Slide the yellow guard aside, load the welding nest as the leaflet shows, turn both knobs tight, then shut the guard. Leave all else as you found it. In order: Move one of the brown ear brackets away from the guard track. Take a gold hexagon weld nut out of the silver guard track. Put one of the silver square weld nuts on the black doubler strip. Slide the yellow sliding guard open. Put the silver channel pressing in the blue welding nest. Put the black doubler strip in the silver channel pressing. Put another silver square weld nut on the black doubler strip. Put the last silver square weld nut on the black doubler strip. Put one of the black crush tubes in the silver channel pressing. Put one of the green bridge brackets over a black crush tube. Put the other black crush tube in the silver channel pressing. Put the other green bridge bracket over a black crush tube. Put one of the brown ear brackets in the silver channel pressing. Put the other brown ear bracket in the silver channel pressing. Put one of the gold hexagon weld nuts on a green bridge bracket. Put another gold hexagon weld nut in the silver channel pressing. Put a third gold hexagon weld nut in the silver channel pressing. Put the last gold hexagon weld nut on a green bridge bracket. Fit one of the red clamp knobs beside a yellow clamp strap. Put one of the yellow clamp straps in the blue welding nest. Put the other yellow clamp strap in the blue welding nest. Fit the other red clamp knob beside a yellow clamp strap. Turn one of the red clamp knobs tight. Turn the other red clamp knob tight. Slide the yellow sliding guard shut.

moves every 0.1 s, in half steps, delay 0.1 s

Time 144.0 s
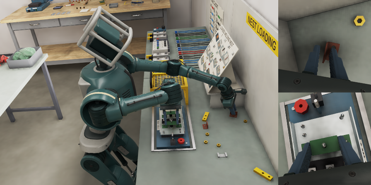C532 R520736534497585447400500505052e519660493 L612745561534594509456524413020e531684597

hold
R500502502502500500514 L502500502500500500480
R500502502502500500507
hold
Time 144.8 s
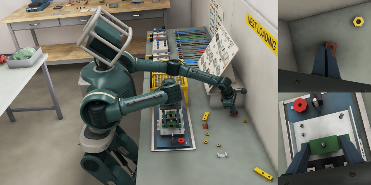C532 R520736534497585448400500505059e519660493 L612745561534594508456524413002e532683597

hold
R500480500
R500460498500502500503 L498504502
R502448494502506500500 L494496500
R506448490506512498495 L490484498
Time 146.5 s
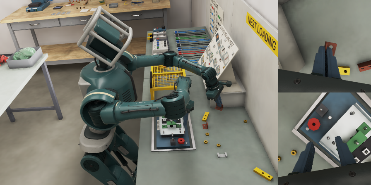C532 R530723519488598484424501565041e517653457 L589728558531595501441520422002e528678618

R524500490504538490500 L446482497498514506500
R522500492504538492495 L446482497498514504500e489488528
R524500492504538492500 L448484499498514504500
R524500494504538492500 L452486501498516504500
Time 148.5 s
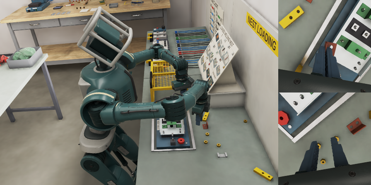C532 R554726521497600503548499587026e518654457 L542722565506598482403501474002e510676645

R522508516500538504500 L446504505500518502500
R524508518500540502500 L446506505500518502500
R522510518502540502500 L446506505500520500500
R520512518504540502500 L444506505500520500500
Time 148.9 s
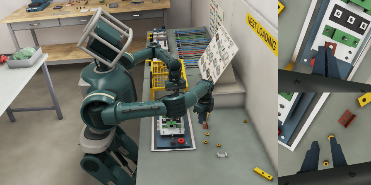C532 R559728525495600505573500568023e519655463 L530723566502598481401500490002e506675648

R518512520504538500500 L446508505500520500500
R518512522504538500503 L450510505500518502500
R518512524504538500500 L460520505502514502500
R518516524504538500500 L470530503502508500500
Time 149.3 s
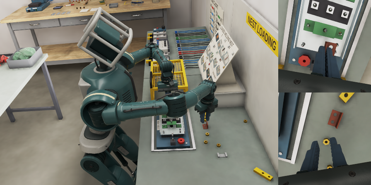C532 R563730529496600509590499545023e520658467 L519724567499598481400500504002e503676651

R518516522502540502495 L482532502500504500500
R516516522504540502500 L490528500
R516516524504540500500 L496518500
R516516522504538500500
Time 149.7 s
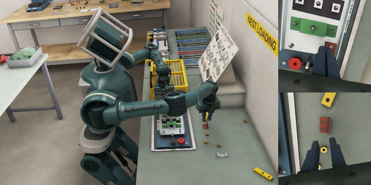C532 R566733533498599511598500521021e520660472 L514730568498598481400500508002e501678652

R514512518502530500500
R510508512502522500500
R504504506502512500503
hold
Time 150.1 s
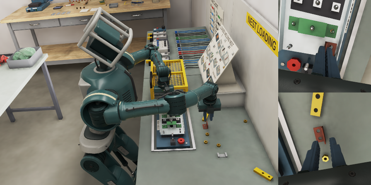C532 R569736538501599514600500495021e521662476 L514731568498598481400500508002e501678652

R500500500500500500496
R500500500
hold
hold
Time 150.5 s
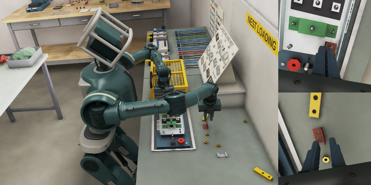C532 R570736538501599514600500493020e521662476 L514731568498598481400500508002e501678652

hold
R500504502
R500510502 L502502500500498500500
R498518504500498500503 L502506500
R498520504 L502508500
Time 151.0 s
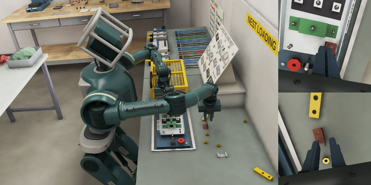C532 R570738538501599514600500493020e521663476 L514732568498598481400500507002e501678652

R498522504500498500495 L500508500
R498522504500498500493 L498508500
R498522506 L498510500
R498522504500498500500 L500510500
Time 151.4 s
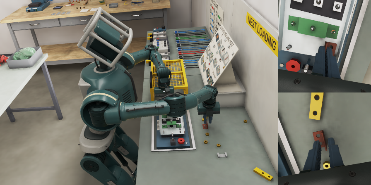C532 R569742539500599514600500495016e521666477 L514733568498598481400500507002e501679652

R498518504 L500510502
R500514502 L500508502
R500506502
L500502500
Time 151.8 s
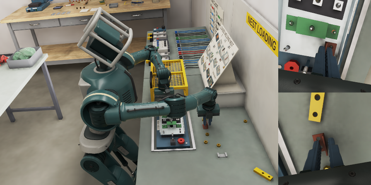C532 R569746540500599514600500495016e521668479 L514735568498598481400500507002e500680652

hold
hold
R500500500498500500484 L500500500500500500515
L500500500500500500508
hold
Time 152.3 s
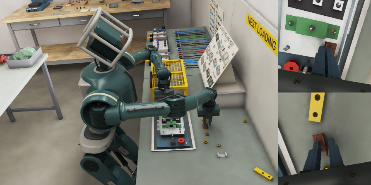C532 R569746540500599514600500495016e521668479 L514736568498598481400500507002e501680652

hold
hold
hold
R500482498 L500486500
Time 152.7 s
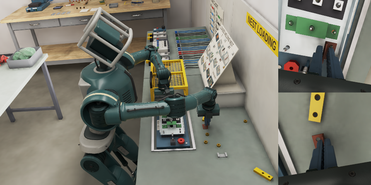C532 R569746540500599513600500496002e521668479 L514736568498598481400500507010e501680652

R498462498500498500500 L500472500
R494448494500492498500 L502456500e504476502
R488448488500484500500 L506450502500498500500
R486460480498472500500 L518458500500490500500
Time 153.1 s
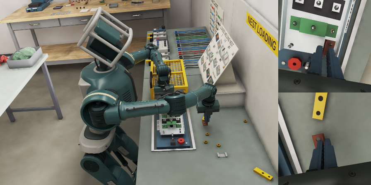C532 R568738539501599513600499499002e521664477 L514729568498598481400500507010e501678652

R484478476498464500500 L526472499498482500506
R483486474496462500500 L536484499498478500500
R483488472496462500500 L540492501498476500500
R483488474496460498500 L542496499498476500500
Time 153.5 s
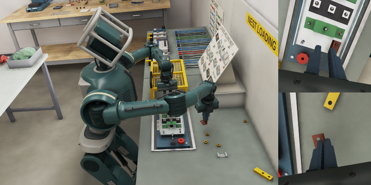C532 R565733534498599511597499524002e520660471 L520723568501598480400500494016e502675652

R483488472498460498500 L544494499496476498500
R481486474498460500500 L544494497496476498500
R481486474496462500500 L544496499498474498500
R478488478496462500500 L542498499498474500505
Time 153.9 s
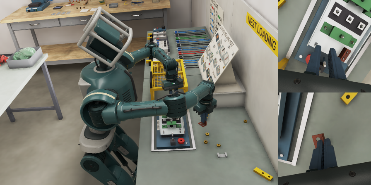C532 R561730528496600509586499551002e520657466 L529722568505597478403500477016e503675651

R480488480496462500500 L540498499498476500504
R482488482498460498500 L540498497498476500500
R482490482498460498500 L542498495498474498505
R480492484498462498500 L542498493496474496500
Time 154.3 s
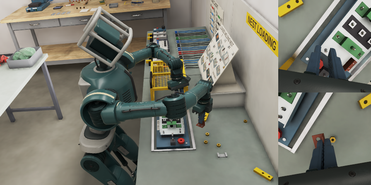C532 R557728524495600505571500570002e519655461 L537722567509597478408499462016e505675649

R480494488498462498500 L542498491496476496500
R480494490498462496500 L542500491496476496500e514498488
R480494488498462496500 L542502487494476494500
R480494488500460498500 L542502485494476494500
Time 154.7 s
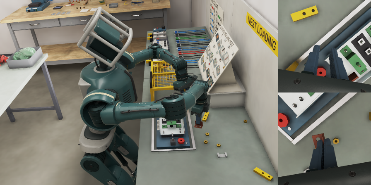C532 R553726521497600503546499589002e518654457 L547722565516596478417501444021e508676647

R480494490500460498500 L542500483494476494503
R480494490498462498500 L542500483496478494500
R480494490498462496500 L542502483496478494500
R480496492498462498500 L542504485494476494500
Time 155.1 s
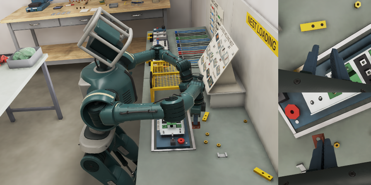C532 R549725519498600501519499598002e516653454 L556722562524595478428502431024e512677643

R480498494498460498500 L542504485494476494500
R480498498498460500500 L542502485496476494500
R480496498498462502500 L542502485496476494505
R480498500498462502500 L542502485494476494500
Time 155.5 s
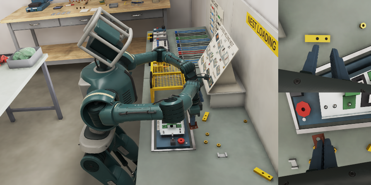C532 R544725518499600500490500600002e515652451 L565723559531593479441502419024e515679638

R480498504498462504500 L542502483494476494500
R482498506498462504500e502494506 L542500483496476494500
R482500506498460504500 L542502483496476494500
R484500508498460504500 L544504485496476492500
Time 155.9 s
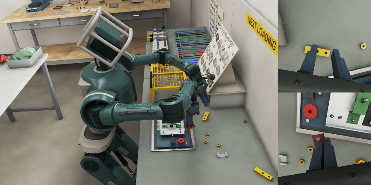C532 R541724518497600497463501593002e515652451 L574723555538591482456501410029e519680633

R482500508498462504500 L546508485496476492503
R482498508498462504500 L552512485496476492500
R482498508498462504500 L554518483498476494500e521506460
R484500508496460504500 L556522483500476492496
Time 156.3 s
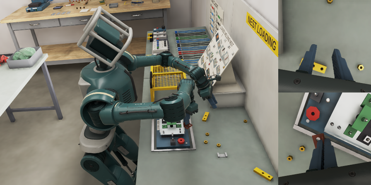C532 R537724520496600495438501579002e516652453 L584725552545588487473500404032e523682626

R484502506496460504500 L558522481500476492500
R482500506498462504500 L558524481498476492500
R482500508498462504500 L558526481498476492500
R484500508498462502500 L558526481500476492500
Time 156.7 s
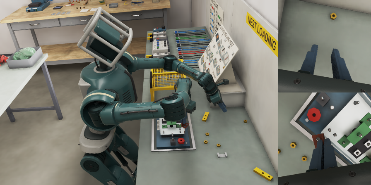C532 R533724521495599491419501559002e517653455 L596730548551586495490501400028e527684616

R484502508498462502500 L558524481500476492500
R484506506498460504500 L556522481500476492500
R484514506498460504500 L556522483500476492500
R484524506498462502500e504504510 L558522483500476492500e507498422
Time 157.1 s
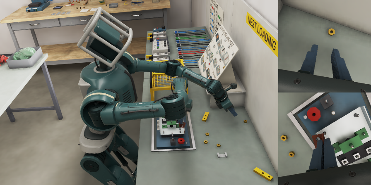C532 R530725522496599488406500533002e517653457 L608735545556583505508501400028e530686602

R484530506500462500500 L558522483500478492500
R488528504500468498500 L548514487500482492500
R492522504500478500500 L534512491500486494500
R496512502500488500500 L518504496
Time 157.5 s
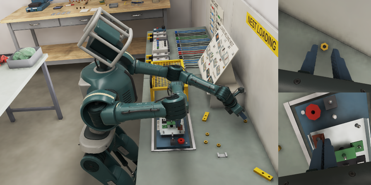C532 R527731523499599487400500509002e518655459 L619739542558580514522500403028e531686585

L506502498
hold
hold
hold
L500500500
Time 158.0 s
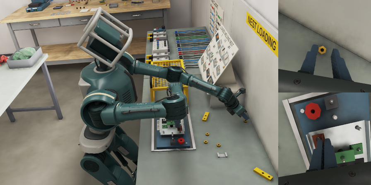C532 R527732524499599487400500505002e518656459 L621740541559580515524500403028e531686581

L500502500
L502506502
R500502500500498500500 L504510502500498500500
R500506500 L506516504
R500508500 L506518504498498500500
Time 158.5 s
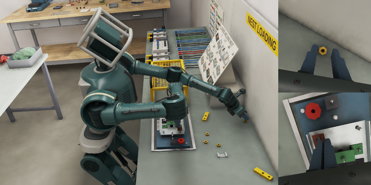C532 R527732524499599487400500505002e518656459 L621741542559580515525500403028e531686580

R502506500 L508520506500498500500
R500506500 L508518504500498500503
R500508500 L506518502500498500500
R500508500 L506516504500496500500
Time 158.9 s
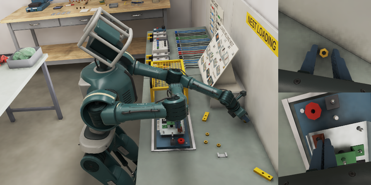C532 R527733524499599487400500505002e518656459 L623745543558580516526500403029e530687577

R500508502 L504514502500498500495
R500508502 L504508502
L502504500
hold
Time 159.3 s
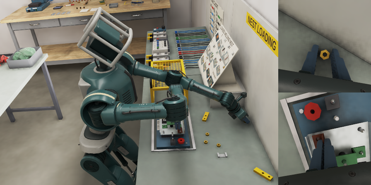C532 R527735523499599487400500505002e518657460 L624748543558580516527500404026e529688573

R500500502 L500500500
hold
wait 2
L500500500500508500503
R500500502502500500515 L500500500500518500474
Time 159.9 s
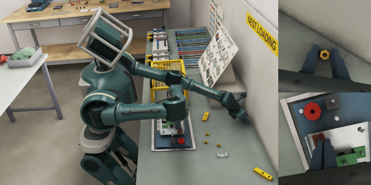C532 R527735523499599487400500505002e519657460 L624748543558580516527500404026e529688573

R500500502500500500508
hold
R500500498500500500500
hold
